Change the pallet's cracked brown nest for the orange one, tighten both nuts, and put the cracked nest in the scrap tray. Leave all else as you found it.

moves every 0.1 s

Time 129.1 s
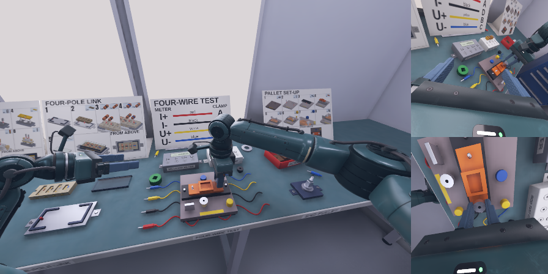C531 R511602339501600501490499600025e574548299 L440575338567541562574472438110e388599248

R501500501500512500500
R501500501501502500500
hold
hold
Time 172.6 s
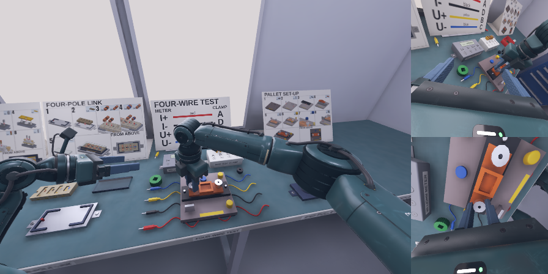C531 R488603336502600501558500419025e554548301 L440576338567541562574472438110e388599247

R500500500500558502500e501500501
R500500500500557502500
R500500500500557501500
R500500500500557501500
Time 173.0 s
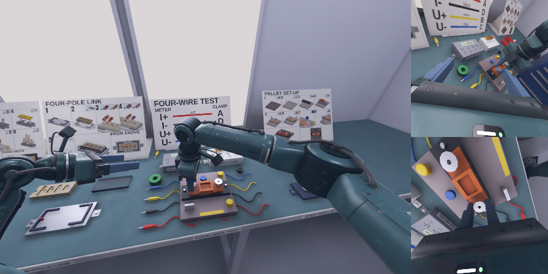C531 R488602336501600501474501403025e554548301 L440576338567541562574472438110e388599247

R500500500500557501500e501500500
R500500500500557501500
R500500500500558501500
R500500501500557501500
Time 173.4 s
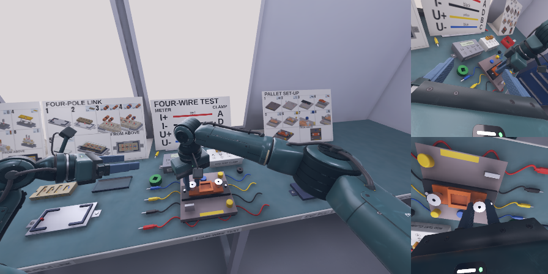C531 R488603336501600501410502457025e554550301 L440576338567541562574472438110e388599247

R500500501500558501500e500501500
R500500501500557501500
R500500501500558502500
R500500501500557502500e502503500
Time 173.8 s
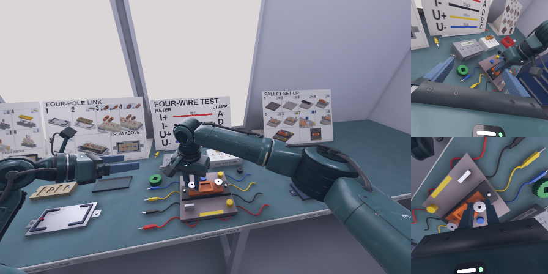C531 R488603336502600501409501542025e554551301 L440576338567541562574472438110e388599247

R500500500500557501500
R500500500500558501500
R501500500500557501500e501504500
R501500501500544501500
